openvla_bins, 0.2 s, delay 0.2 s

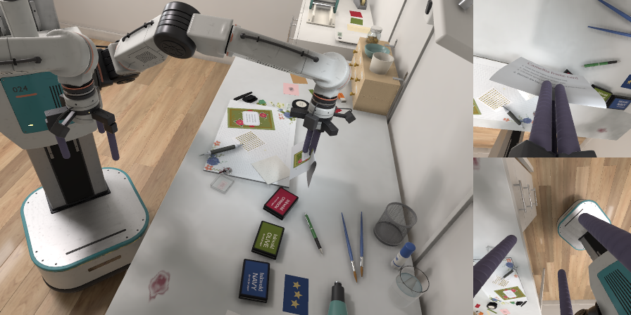R -350 -28 836, -9 72 68, -84 31 -44, 116. L 214 -21 990, -9 78 62, 32 61 -73, 9. Camera 1552, 9 -73 -68

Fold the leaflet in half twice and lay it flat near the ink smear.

140 125 118 134 149 137 211 98 135 112 101 133 135 10
